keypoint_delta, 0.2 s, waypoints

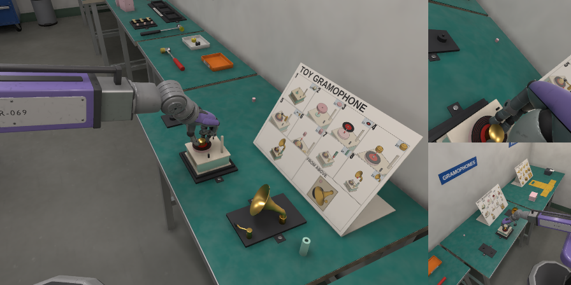R -43 606 781, -1 100 0, 71 1 71, 17, tips 16 32 121, 24 64 123, 6 64 122, -8 29 64, -17 31 57. Base. Camera 692, 0 62 79, 100 1 0

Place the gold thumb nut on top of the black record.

R499500500507501519497500482t503513495i498491498m500494498r500500499l501500502 B499500500
